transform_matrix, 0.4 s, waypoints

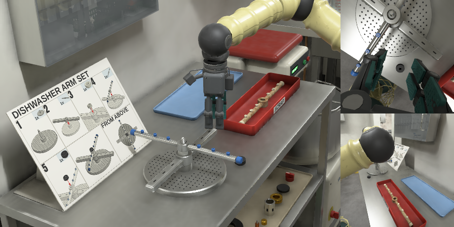R 580 123 166, 1 1 -100, 35 -94 0, 50. Camera -93 1357 906, 49 -74 -46, -85 -53 -6
matrix: 0.937 0.350 0.007 0.580 0.350 -0.937 0.007 0.123 0.009 -0.004 -1.000 0.166; gripper: 0.050

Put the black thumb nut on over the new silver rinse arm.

matrix: 0.777 0.629 0.000 0.536 0.629 -0.777 0.003 0.078 0.002 -0.002 -1.000 0.131
